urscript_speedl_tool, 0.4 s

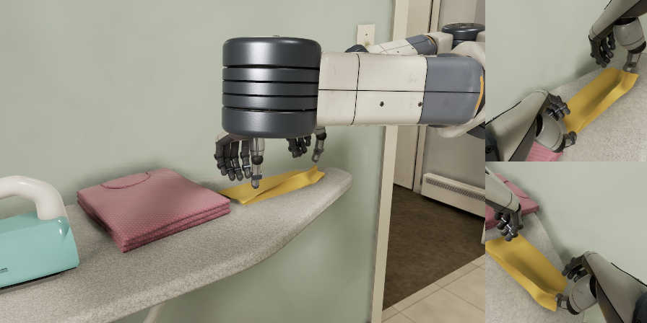R 129 257 796, -5 100 -2, -67 -2 74, 36, tips 15 22 124, 21 72 125, 4 73 125, -13 73 122, -28 75 109. L 2 263 685, 4 100 3, 39 1 -92, 34, tips 15 -23 124, 21 -72 125, 4 -72 125, -13 -73 122, -28 -75 109. Camera 1196, -2 32 95, 100 5 0

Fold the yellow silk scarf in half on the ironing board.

speedl(in_tool([-0.004, -0.014, 0.043, 0.00, 0.02, -0.09]), a=5) # right
rq_move(176) # right
set_thumb([0.000, 0.008, -0.001]) # right
set_index([0.000, 0.000, 0.000]) # right
set_middle([0.000, 0.000, 0.000]) # right
set_ring([0.000, -0.004, 0.000]) # right
set_little([0.000, -0.005, 0.000]) # right
speedl(in_tool([0.000, 0.000, 0.000, 0.00, 0.00, 0.00]), a=5) # left
rq_move(160) # left
set_thumb([0.000, 0.000, 0.000]) # left
set_index([0.000, 0.000, 0.000]) # left
set_middle([0.000, 0.000, 0.000]) # left
set_ring([0.000, 0.000, 0.000]) # left
set_little([0.000, 0.000, 0.000]) # left
